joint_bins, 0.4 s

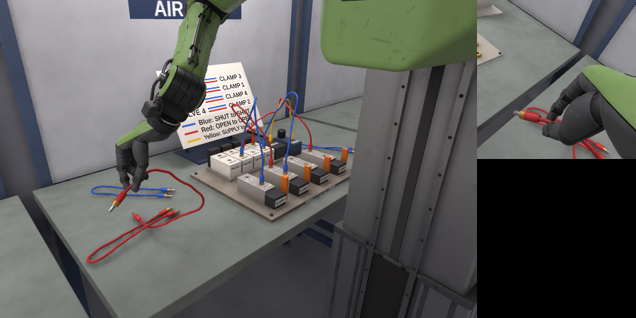R joints -55 73 134 -71 136, 271 -390 1053, 19 14 -97, 41 -91 -5, 0, tips 20 38 125, 22 57 127, 6 33 91, -10 39 106. Torso joints 936. Base. Camera 452 212 1361, -55 -74 -39, -80 60 0

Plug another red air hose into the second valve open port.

120 142 130 135 109 0 128 128 128 128 128 128 128 128 128 128 128 128 128 128 128 128
